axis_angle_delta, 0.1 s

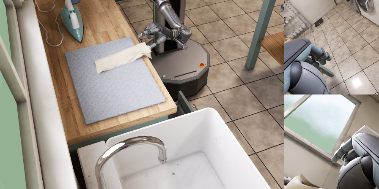R 540 -436 916, 7 -96 -28, 2 -28 96, 56, tips 17 4 148, 18 104 150, 7 52 88, -12 48 79, -25 46 71. L 729 267 1005, 0 0 -100, -100 0 0, 114, tips 18 13 147, 25 -124 148, 5 -124 149, -15 -125 145, -33 -123 122. Camera 1721 -848 1879, -64 21 -73, 34 94 -3

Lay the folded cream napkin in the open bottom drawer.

right position: 0.7 -1.4 1.0; rotation: 0.83 0.01 0.56 2.3; gripper: 4.5; thumb: 0.1 0.6 0.0; index: 0.0 0.0 0.0; middle: 0.1 0.0 0.0; ring: 0.0 0.0 0.0; little: 0.0 0.1 0.0
left position: 0.0 0.0 0.0; rotation: 0.70 -0.71 0.02 0.1
